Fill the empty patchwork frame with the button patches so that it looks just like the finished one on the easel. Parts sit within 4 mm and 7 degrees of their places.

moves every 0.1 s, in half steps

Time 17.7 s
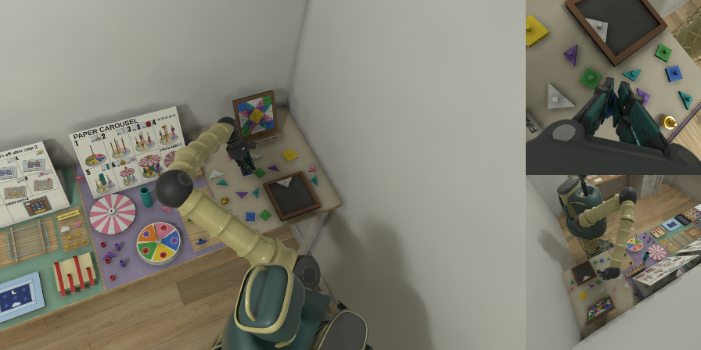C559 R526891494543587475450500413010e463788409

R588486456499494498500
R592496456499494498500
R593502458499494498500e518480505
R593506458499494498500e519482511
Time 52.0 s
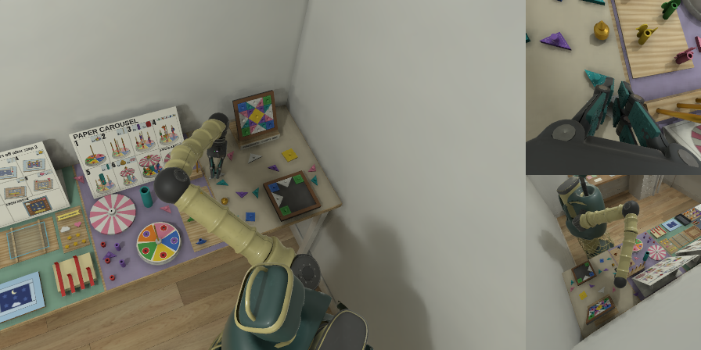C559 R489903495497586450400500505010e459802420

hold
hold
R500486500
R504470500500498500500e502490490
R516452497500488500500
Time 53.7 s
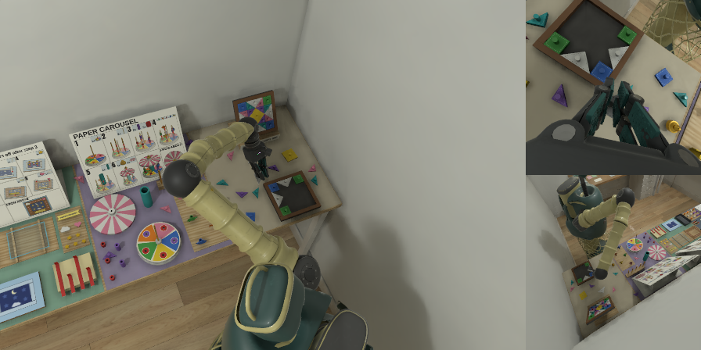C559 R540890488533587463427499432010e468785416

R576498488502464499500
R579500489500462500500
R579500489499462498500
R577500490501464497500
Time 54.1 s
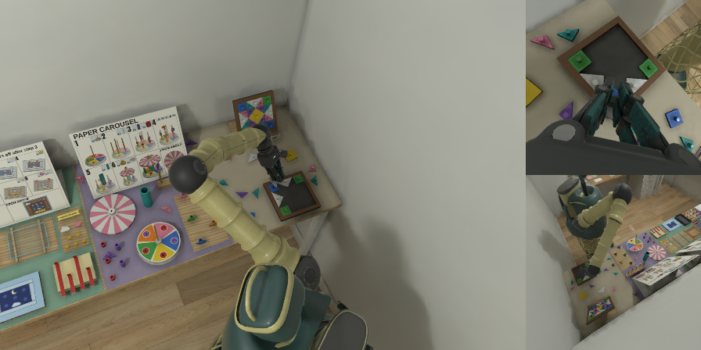C559 R557890485542587473448499415010e473779417

R579500489502464499500
R583500487502462499500
R585502488502462499500
R585502488502464499500
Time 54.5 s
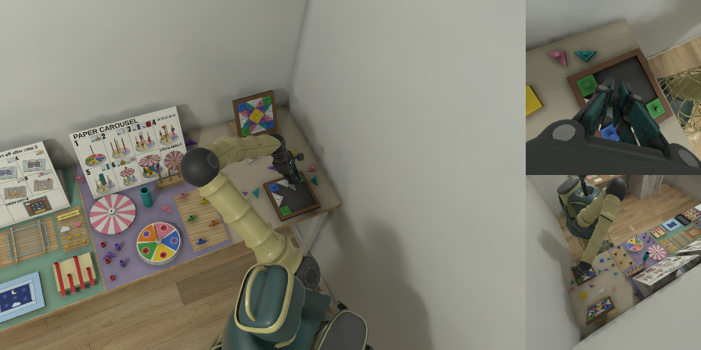C559 R576890483547587486473499404010e481770418

R587504487499464498500
R574516492499470498500
R555528494502476499500
R530528497502486499500
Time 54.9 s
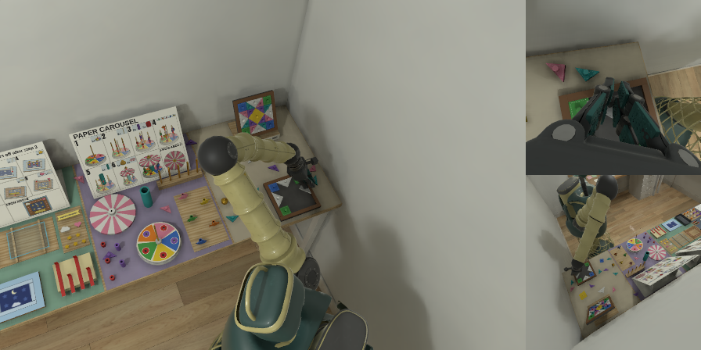C559 R590895481549587496493499400010e494763424

R510522498502494499500
hold
R500504500
R500500500
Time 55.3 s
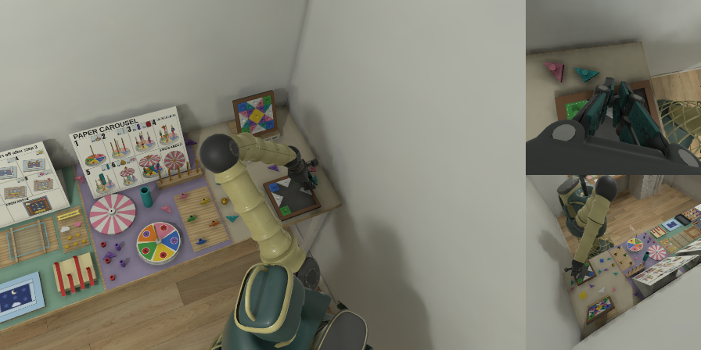C559 R590897481550587497495500400010e495763427

hold
hold
R501504497500498500500
R501508497
R501508497
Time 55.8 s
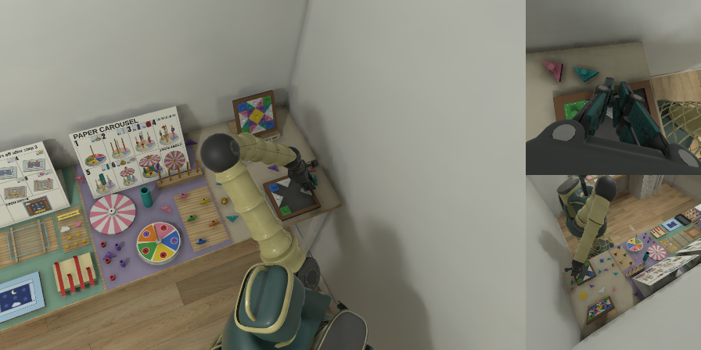C559 R591898481550587497495500400010e496763427

R499506498
R500506500
R501508502
R502508504
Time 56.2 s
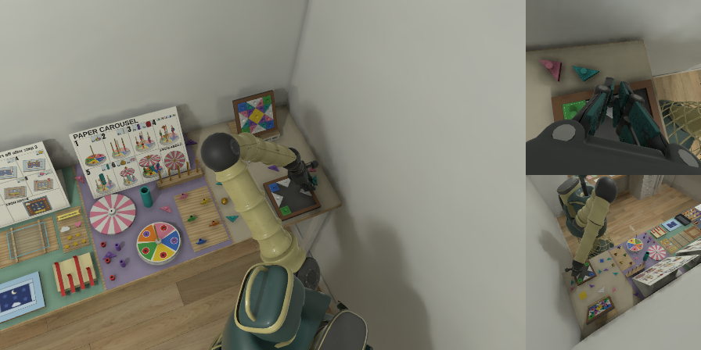C559 R591899481550587498496500400010e496764429

R502506504
R502504504
R500502500500500500514
R500500500500500500509
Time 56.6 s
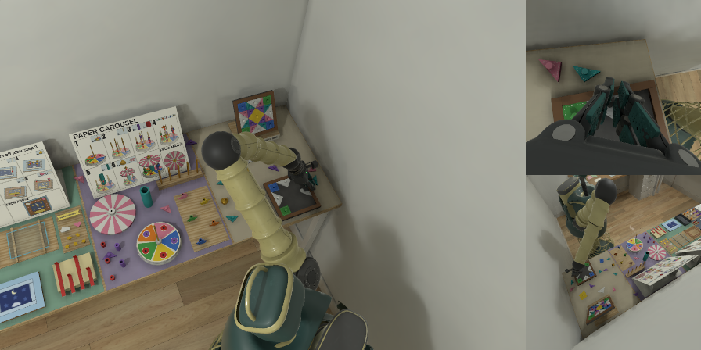C559 R591901482550587497495499400013e496765430

hold
hold
hold
R499500498
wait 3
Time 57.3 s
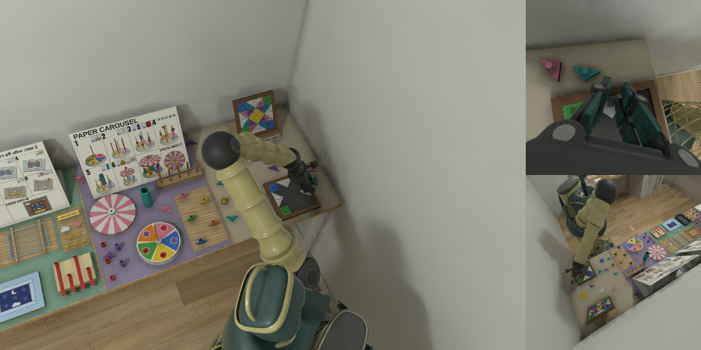C559 R591901482550587497495500400020e496765430

R500484500
R498468501500500500505
R483458510501504502500
R465456523501508502500
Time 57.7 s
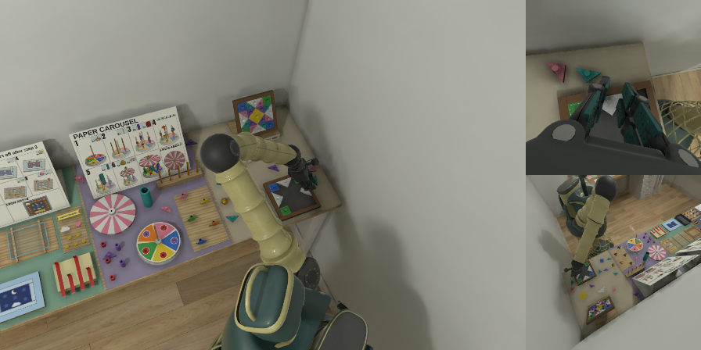C559 R589895483549587497494500400025e495763426

R440466542499514503500
R421482553500518504500
R413494559501518506500
R411500560501520506500e475528508
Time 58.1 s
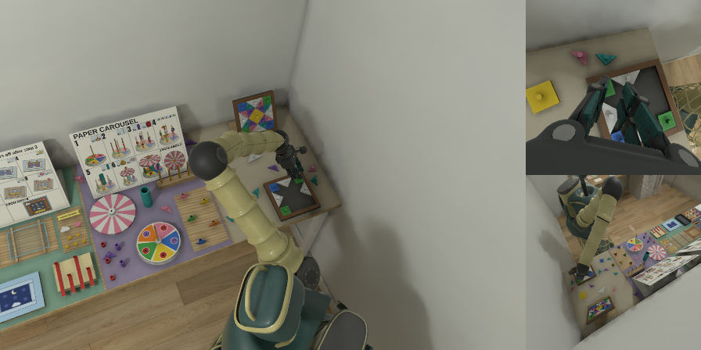C559 R574890493546588492483500402025e486768422

R409500561502520508500e479528512
R408500564502520508500e478532515
R407500564502520508500e479532517
R408502564503520505500e483532519
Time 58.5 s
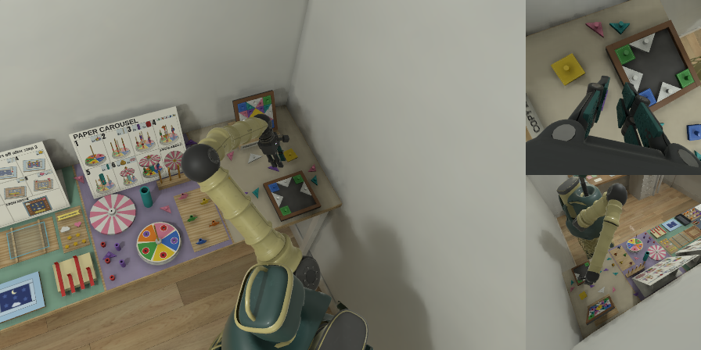C559 R554890507540591486468499405025e481775425

R409508561503520505500e484534523
R412518557503518507500e486536527
R434532543503514505500e489534528
R461542525502510504500e492530526
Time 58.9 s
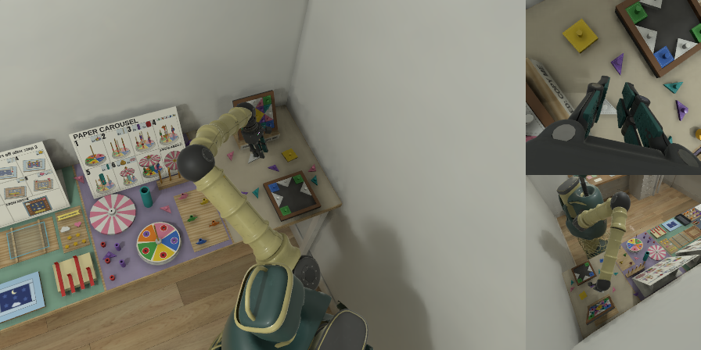C559 R536894519535592482456500410025e477783430

R483540510502506504500e497522521
R495528503
R499514498
hold
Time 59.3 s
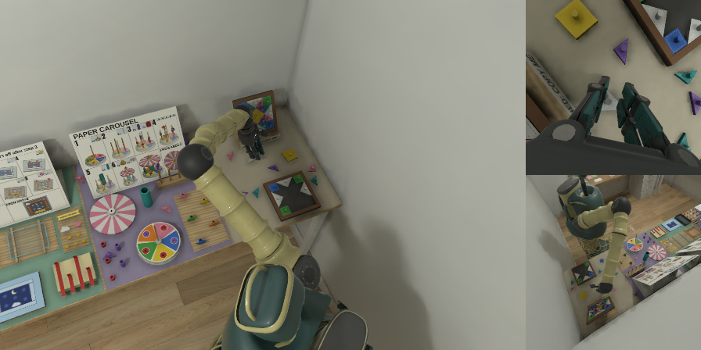C559 R534900520533593482453500412025e476787433

hold
hold
R501508502
R503516501
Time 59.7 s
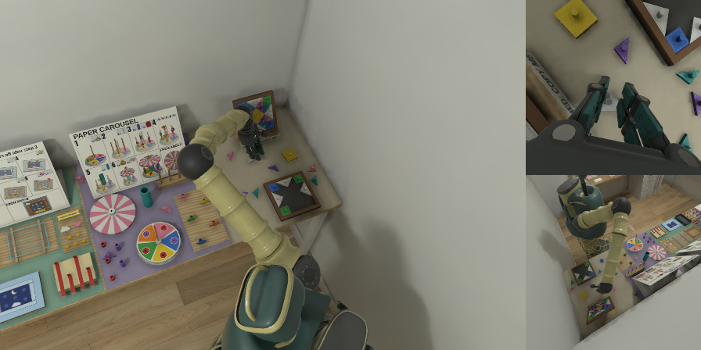C559 R534901521533593482453500412025e476787434

R500518500
R500512500
R500506500
hold
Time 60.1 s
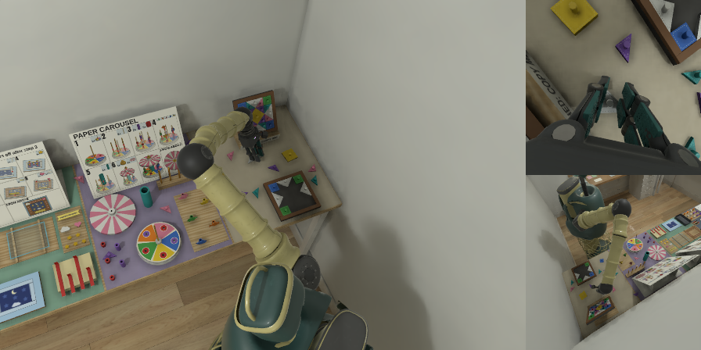C559 R534904521533593482453500412025e476789435

hold
R499498498500500500475
hold
R501500497
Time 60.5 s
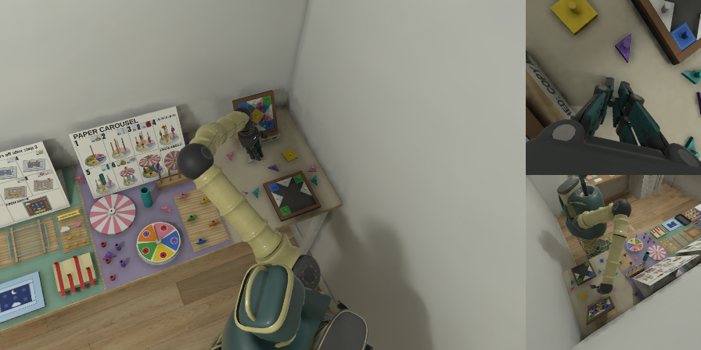C559 R534904521533593482453500412011e476789435

hold
hold
hold
R500486500
R504470498
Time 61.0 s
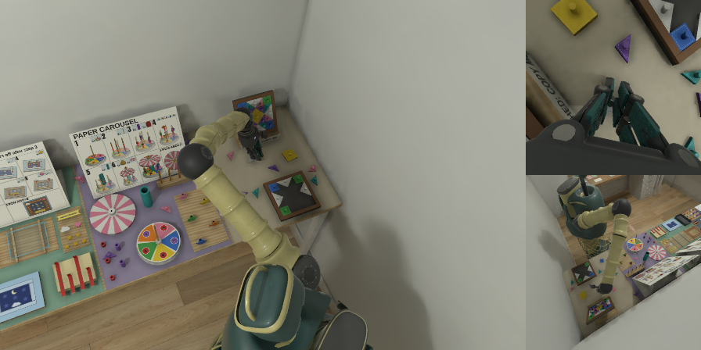C559 R534903521533593482453500412010e476788434

R510450489500502500500
R520442473500504500500
R539450448500504500500
R556466427500504500500
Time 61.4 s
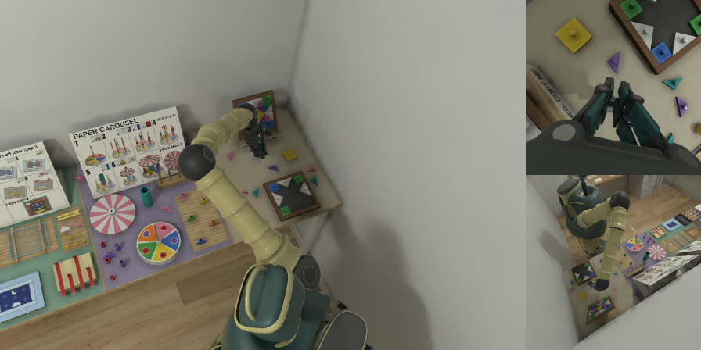C559 R539892515532593482451500413010e478780428

R564484416500506500500
R566496415499506498500
R566500415497506499500
R563498414497506499500
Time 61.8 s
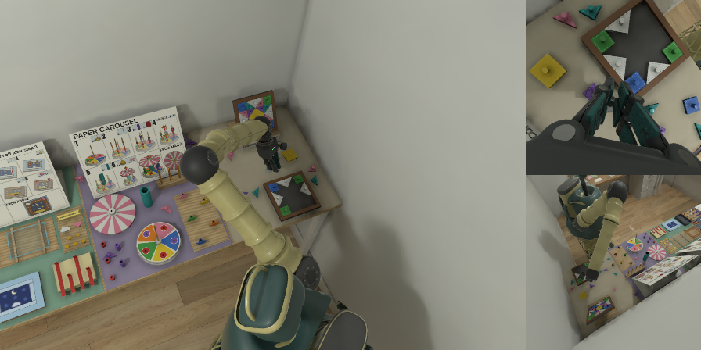C559 R553891496531593480448500415010e482772421

R563498414499508498500
R564498416499508498500
R567500417499506498500
R569502416500506500500
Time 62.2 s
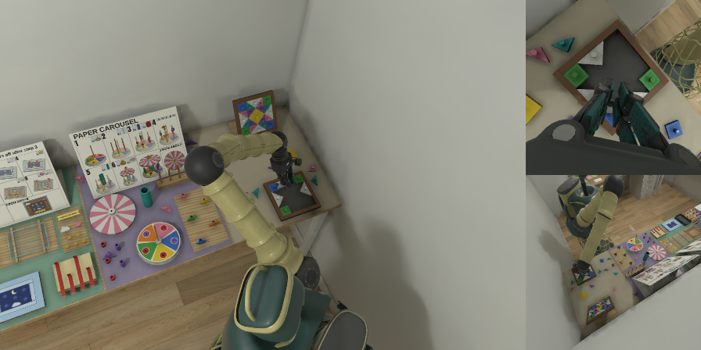C559 R567890478530593479443500417010e486766417

R568504415499506498500
R562506417499504498500
R550518434499504498500
R534528455
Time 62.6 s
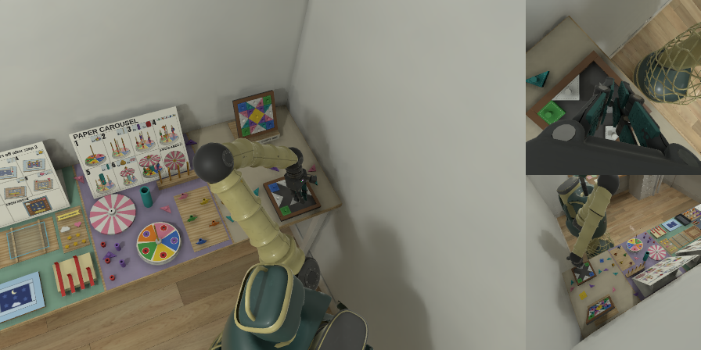C559 R580893461529593478440500420010e492760417

R517530476499502498500
R505522491
R499510498
hold
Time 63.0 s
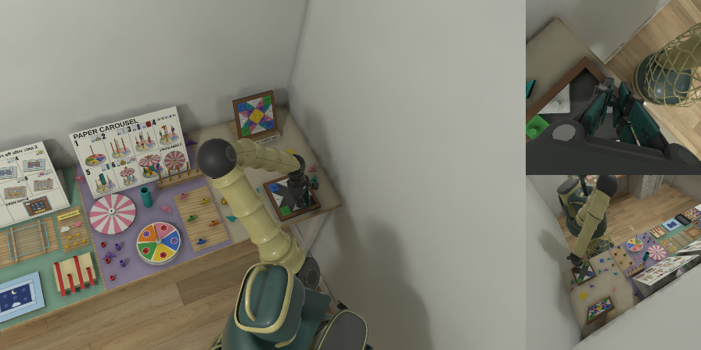C559 R583897458530593477440500420010e493761421

hold
R500500500
R498504501
R498508501
R498510501
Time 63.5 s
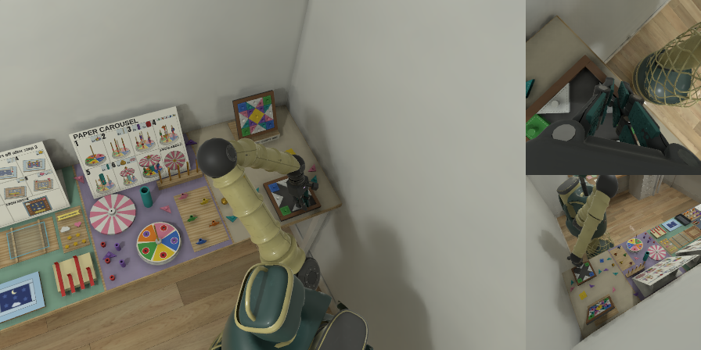C559 R582898458530593477440500420010e494762422

R500506500
R499504498
R499506498
R500506496
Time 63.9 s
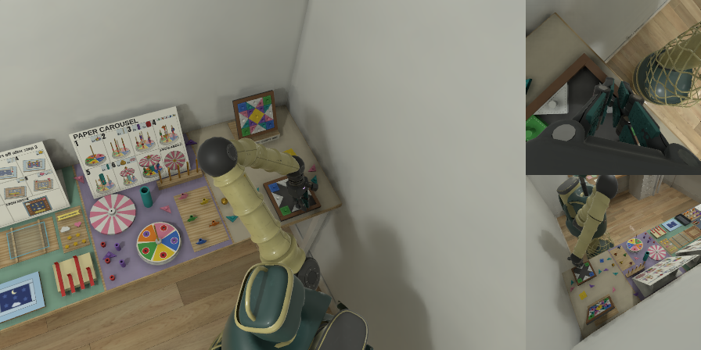C559 R582900458530593477440500420010e494762423

R498506492
R497504493
R498502496500500500514
R499502498500500500509
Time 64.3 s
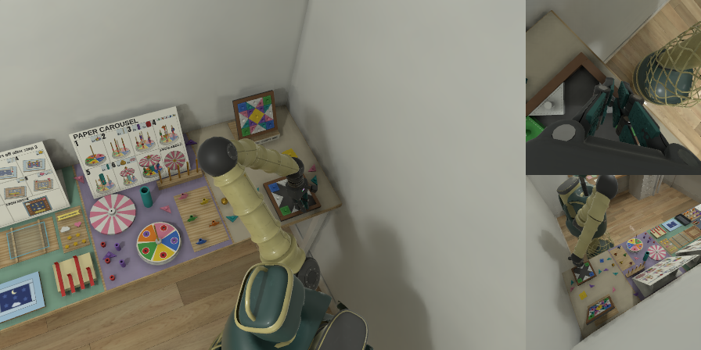C559 R582901457530593477440500420010e494762423

hold
hold
hold
hold
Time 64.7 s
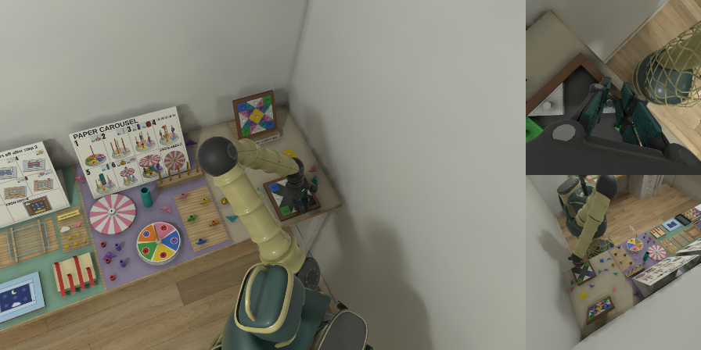C559 R582901457530593477440500420020e494762423

R500486500
R497470499500502500505
R482458495496512497500
R463454491496522495500
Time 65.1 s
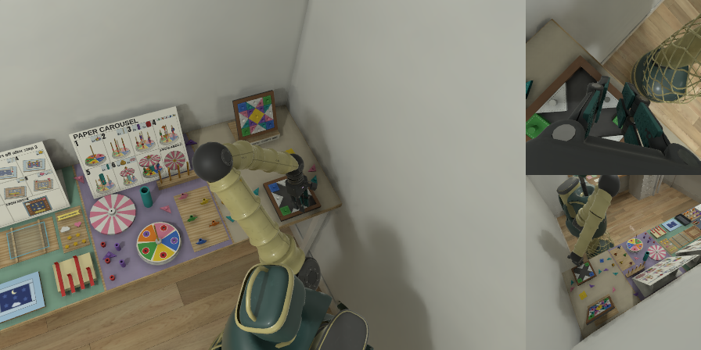C559 R579894456529592474435500424025e490762418

R443466487495528494500
R432480483492530493500
R431492484490532494500
R430498489491534495500
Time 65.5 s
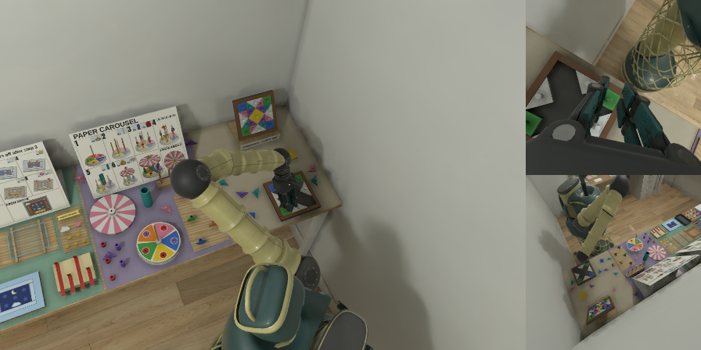C559 R565890454527589464419500441025e476771409

R432500488491534495500
R432498483491534495500
R431498484489534496500
R432498483490534498500
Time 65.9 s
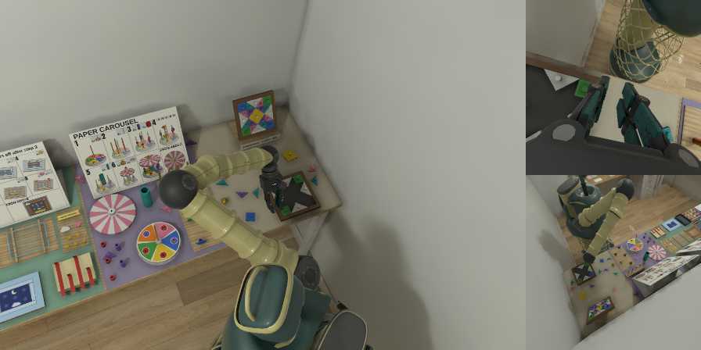C559 R550890450520585452407501463025e467779404

R432500483490534498500
R431500480488534499500
R428508483489534501500
R430520487491532500500
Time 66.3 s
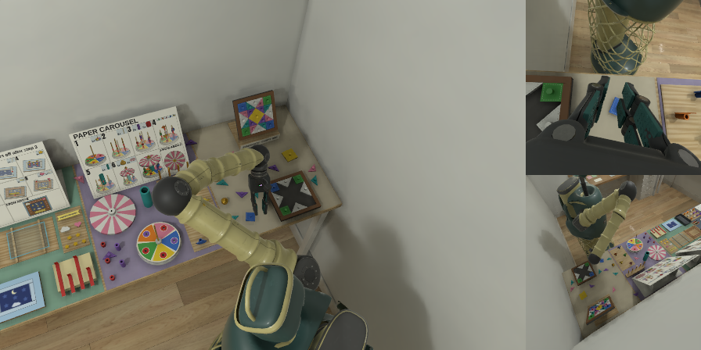C559 R535891447508582443401500487025e462784401

R445530491491528500500
R462536494492524502500
R483534497496516502500
R495524498498508501500
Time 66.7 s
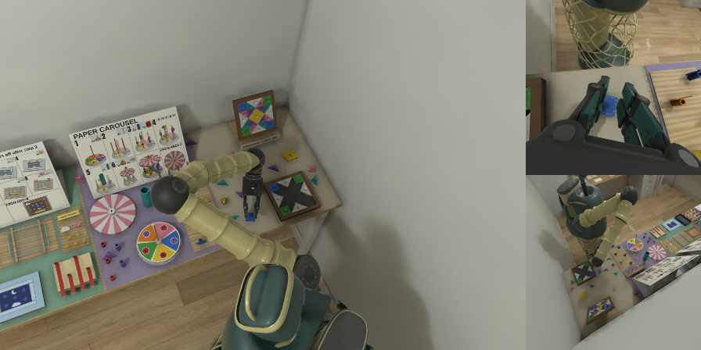C559 R528898446500579439400500501025e460789404

R499512498
hold
hold
hold
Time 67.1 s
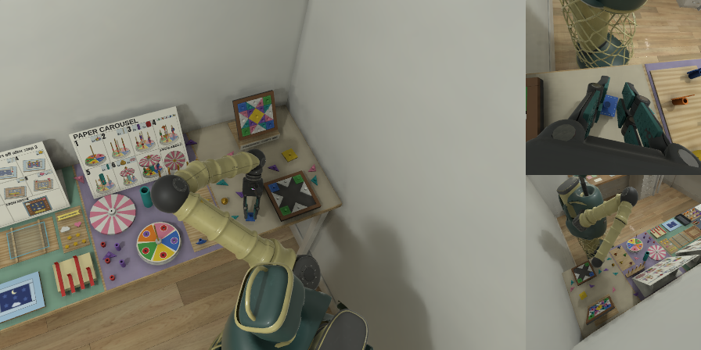C559 R528899446499579438400500501025e460790406

R502508499
R503518501
R503518501
R503514501
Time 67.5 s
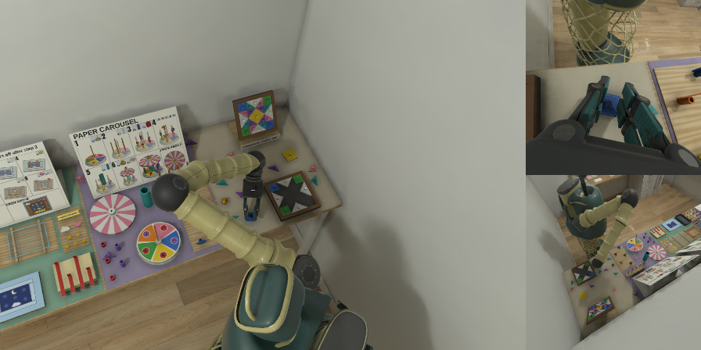C559 R528902446499579438400500501025e460791408

hold
hold
R499500498500500500475
R499500498
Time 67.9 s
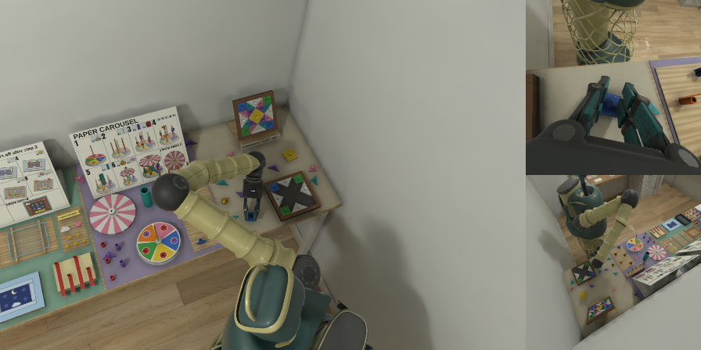C559 R528903446499579438400500501020e460792408

R500500500
hold
hold
hold
R500486500
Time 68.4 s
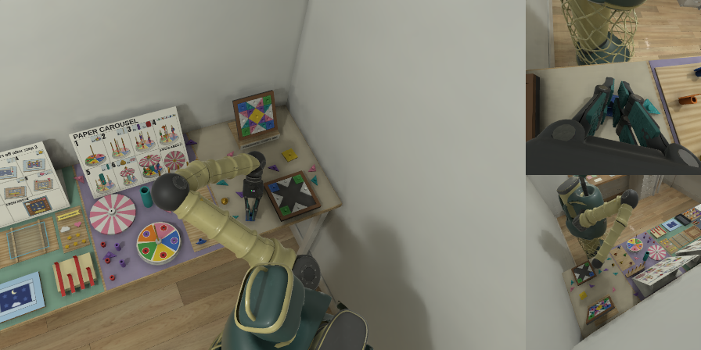C559 R528903446499579438400500501010e460792408

R502470499
R515452504501496502500
R535442508500492500500
R561452517500488500500
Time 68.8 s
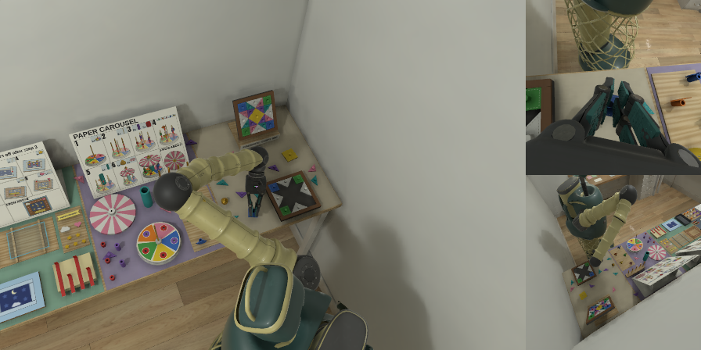C559 R531895447500579439400499499010e463786406

R585470524499484498500e530486545
R598488529499482498500e533496564
R601500530499482498500
R601502531499480498500
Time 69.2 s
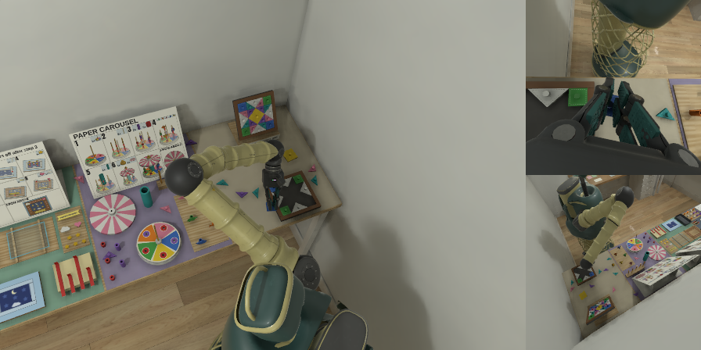C559 R552890453507579439401499487010e471783419

R601500531499480498500
R603500531502480499500
R603502531502480499500
R603504531501480497500
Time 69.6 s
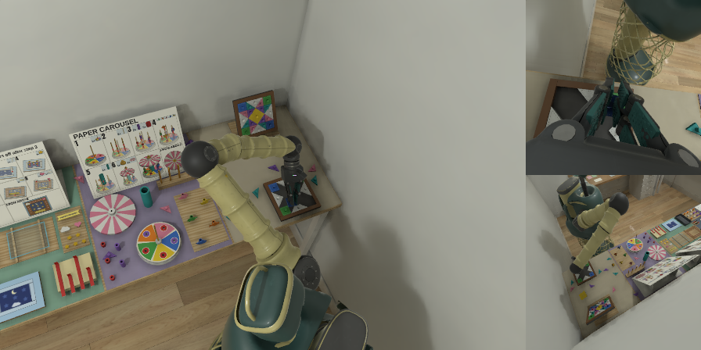C559 R574890460515579441404499473010e482782434

R599508531501482497500
R580518524501486497500
R558528515499490498500
R532528507
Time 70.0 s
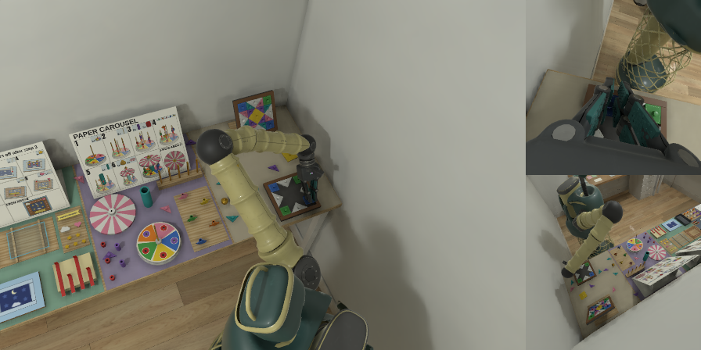C559 R592894465522579442407499464010e491784447

R512524503502496499500
R503512501
hold
hold
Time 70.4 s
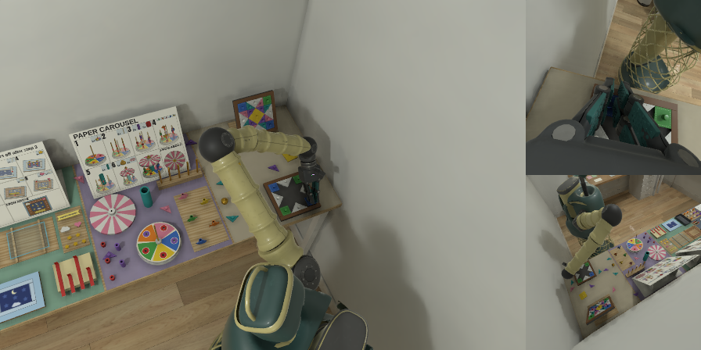C559 R593897465523579443407500462010e492785449

hold
hold
R498504501500498500500
R499508503
R498508501
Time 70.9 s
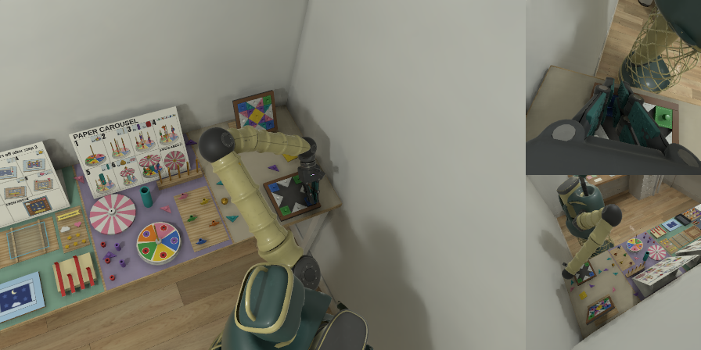C559 R593898466524579443408500461010e492786449

R500506500
R501506497
R501506497
R504506498
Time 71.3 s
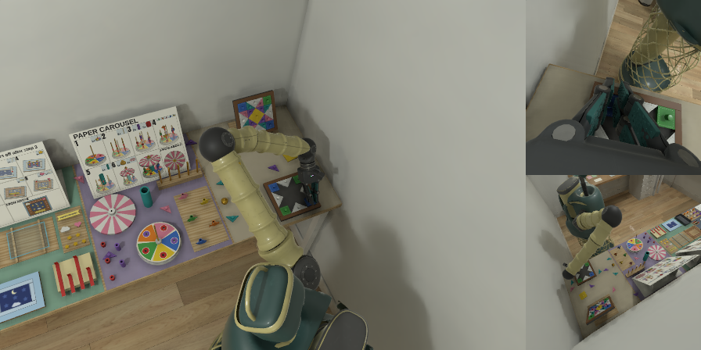C559 R593899466523579443408500461010e492786450

R505504497
R505504497
R503502496500500500515
R501502497500500500509
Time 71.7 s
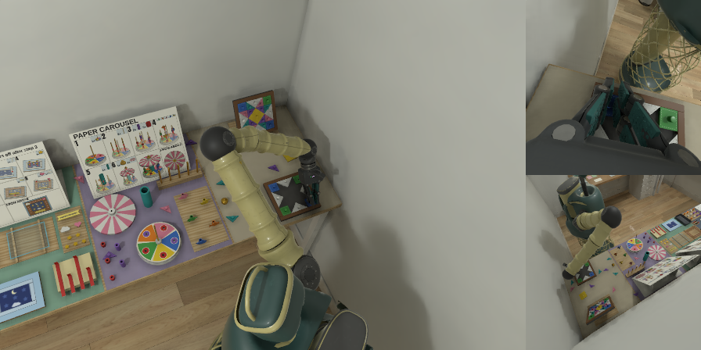C559 R594900465523579443408499461017e493787451

hold
hold
hold
hold
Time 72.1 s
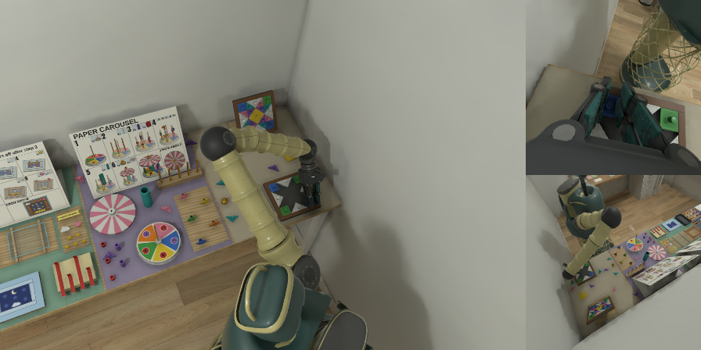C559 R594900465523579443408499461019e493787451

R498484501
R494468501500500500505
R478456495500506500500
R456452488500514500500
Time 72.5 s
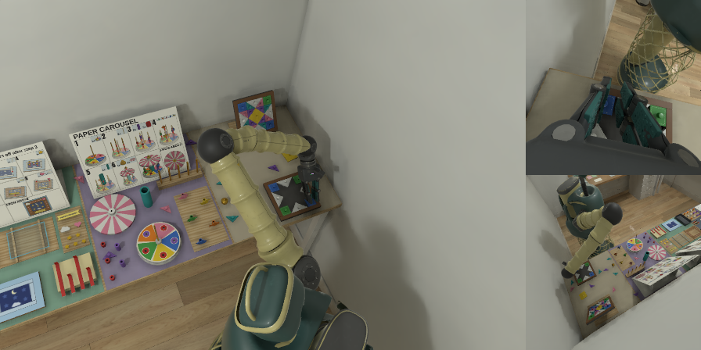C559 R591893465521579442407499464019e491784447

R431464482499522498500
R414482477499526498500e459494451
R404494475500528500500e461498450
R403500473499530503500e462500454
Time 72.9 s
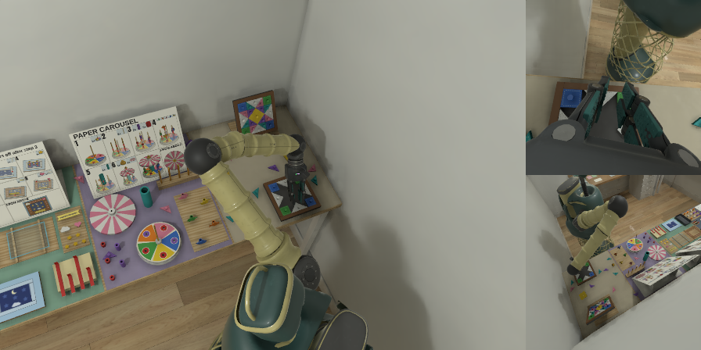C559 R572890460511579440401500483024e482783436

R402502471498530501500
R403502473498532501500
R401502474501532502500
R400500477501532502500
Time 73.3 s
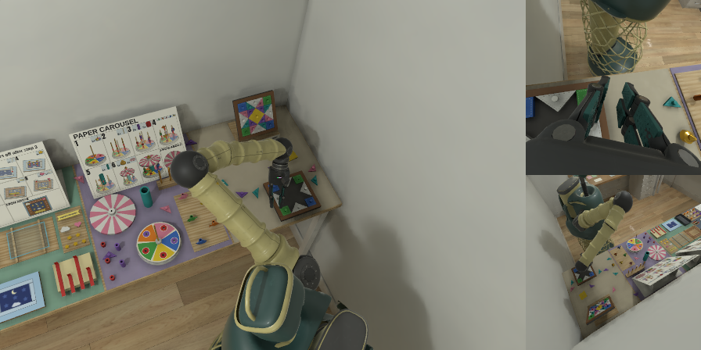C559 R551890454497579439400501505024e473784425

R399498475499534503500
R399498473499534503500
R398498471501532502500
R398500471500530500500
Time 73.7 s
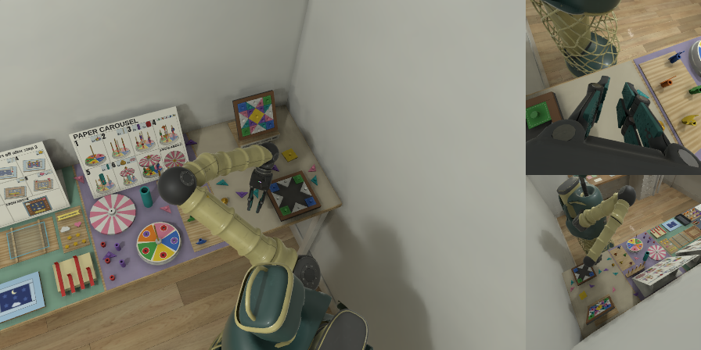C559 R528890449483579441404500529024e465785410

R399508473498530501500
R405518477499528503500
R429532481499522503500e471526463
R454540487501516502500
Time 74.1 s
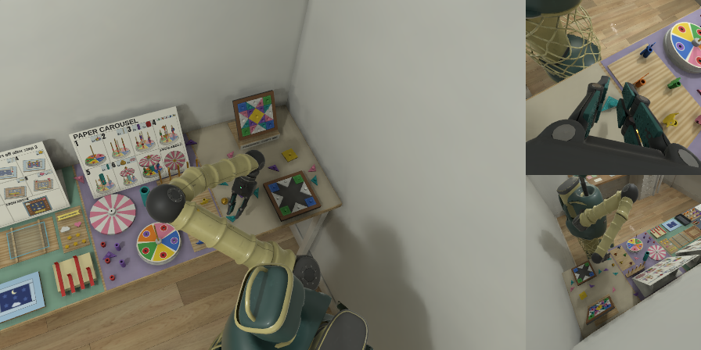C559 R511895444473579445411501545024e458789397

R477536493501512502500
R492526497
hold
hold
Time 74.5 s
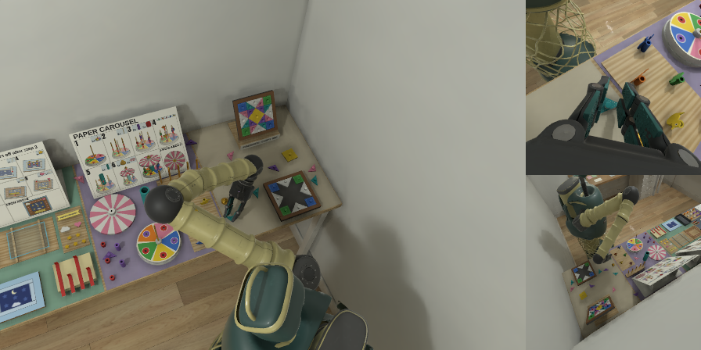C559 R508899444470579446412500548024e456792398

R500500500
hold
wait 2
R502508499
R502516499
